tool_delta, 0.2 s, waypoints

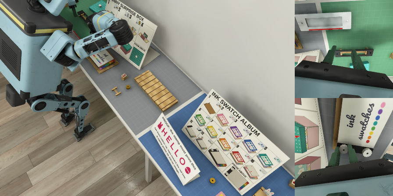R -308 1119 1111, -1 100 0, -50 -1 -86, 24. L -482 1018 1320, 0 100 0, -36 0 93, 46. Base. Camera 1168, 0 84 54, 100 0 0

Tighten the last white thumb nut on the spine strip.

R500499500500500500514 L500500500500500500500 B500500500
